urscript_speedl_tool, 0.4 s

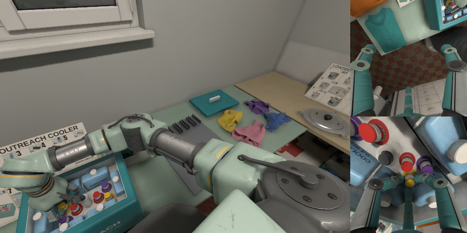R -386 569 188, -13 99 3, -67 -7 -74, 26, tips 0 -21 146, 20 10 146, -17 9 145. L -602 190 -66, 0 100 0, 79 0 62, 142, tips 0 82 147, 71 -41 147, -71 -41 147. Base. Head -38 41. Camera 731, 0 66 75, 100 0 0

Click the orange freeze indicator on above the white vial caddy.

speedl(in_tool([-0.013, 0.006, -0.116, 0.00, 0.00, 0.00]), a=5) # right
rq_move(204) # right
set_thumb([0.000, -0.002, 0.000]) # right
set_index([-0.003, 0.003, 0.002]) # right
set_middle([-0.004, 0.003, 0.003]) # right
speedl(in_tool([0.000, 0.000, 0.000, 0.00, 0.00, 0.00]), a=5) # left
rq_move(0) # left
set_thumb([0.000, 0.000, 0.000]) # left
set_index([0.000, 0.000, 0.000]) # left
set_middle([0.000, 0.000, 0.000]) # left
set_base([0.000, 0.000, 0.000])
set_head([0.00, 0.00])
